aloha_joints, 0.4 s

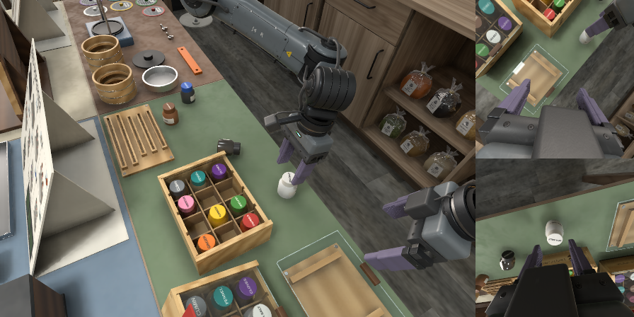R joints 8 -2 -75 77 55 -87 -113, 283 54 890, 14 -15 -98, 74 68 0, 54. L joints 30 40 -42 79 -80 -16 1, 430 228 969, -11 -41 -91, -97 25 0, 94. Torso joints 653. Base. Camera 711 61 1415, -61 -19 -77, -31 95 1
[0.530, 0.691, -0.725, 1.373, -1.402, -0.277, 0.024, 1.00, 0.146, -0.041, -1.301, 1.349, 0.962, -1.515, -1.980, 0.57, 0.653, 0.000, 0.000, 0.000]

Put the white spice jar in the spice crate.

[0.530, 0.691, -0.725, 1.373, -1.401, -0.278, 0.024, 1.00, 0.052, -0.096, -1.094, 1.357, 0.962, -1.483, -1.915, 0.57, 0.653, 0.000, 0.000, 0.000]
